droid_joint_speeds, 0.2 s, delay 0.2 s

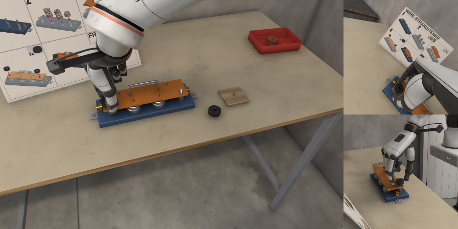R joints -33 24 100 -40 28 41, 640 342 76, -1 -1 -100, 98 20 -1, 24, tips 21 35 176, 22 99 178, 9 61 105, -14 57 94, -31 55 84. Torso joints 465. Camera 139 359 507, 65 -25 -72, -36 -93 0

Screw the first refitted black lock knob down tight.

[0.00, 0.00, 0.00, 0.00, 0.00, 0.00, 0.84, -0.001, 0.018, 0.000, 0.001, -0.021, -0.001, 0.000, 0.000, 0.000, 0.000, 0.000, 0.000, 0.000, 0.000, 0.000, 0.000]
